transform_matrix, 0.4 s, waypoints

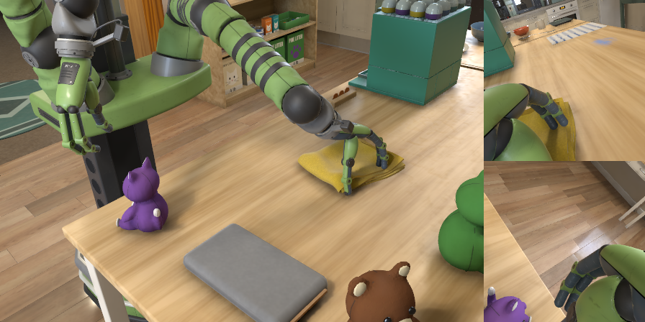R 544 -354 218, -12 23 -97, 43 -87 -26, 43, tips 15 12 146, 23 69 144, 7 70 144. L 843 107 23, 28 9 -96, -4 -99 -11, 110, tips 16 21 142, 24 -102 144, 6 -106 144. Camera 1296 -665 613, -64 56 -53, 69 72 -6
right matrix: 0.897 0.427 -0.117 0.544 0.443 -0.866 0.232 -0.354 -0.002 -0.259 -0.966 0.218; gripper: 0.043; thumb: 0.015 0.012 0.146; index: 0.023 0.069 0.144; middle: 0.007 0.070 0.144
left matrix: 0.959 -0.044 0.278 0.843 -0.071 -0.993 0.089 0.107 0.273 -0.105 -0.956 0.023; gripper: 0.110; thumb: 0.016 0.021 0.142; index: 0.024 -0.102 0.144; middle: 0.006 -0.106 0.144

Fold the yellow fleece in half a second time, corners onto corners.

right matrix: 0.897 0.427 -0.117 0.544 0.443 -0.866 0.232 -0.354 -0.002 -0.260 -0.966 0.218; index: 0.023 0.070 0.144
left matrix: 0.959 -0.047 0.279 0.843 -0.073 -0.994 0.082 0.107 0.273 -0.099 -0.957 0.030; gripper: 0.099; thumb: 0.015 0.014 0.145; index: 0.024 -0.095 0.143; middle: 0.006 -0.097 0.144
